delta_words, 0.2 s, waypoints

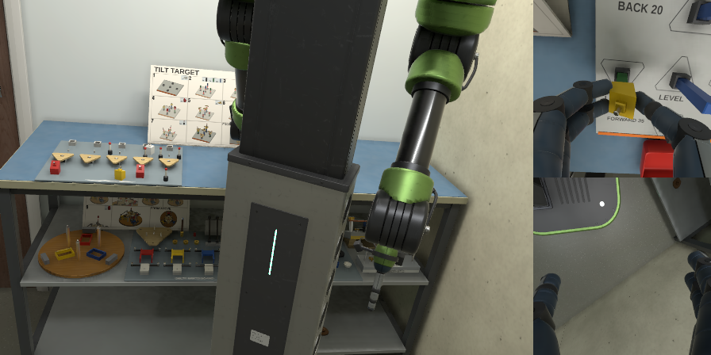R 396 751 1001, 7 98 19, 35 -20 91, 126, tips 0 -75 146, 12 74 147, -12 74 147. L 128 559 1635, 0 100 0, 99 0 12, 19, tips 0 18 145, 12 -18 146, -12 -18 146. Base. Camera 1509, 5 42 91, 99 -12 0

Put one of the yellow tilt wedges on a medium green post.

R right 0i500500500m500500500 L down 7 away 1 close 15t500489496i500510496m500510496 B500500500
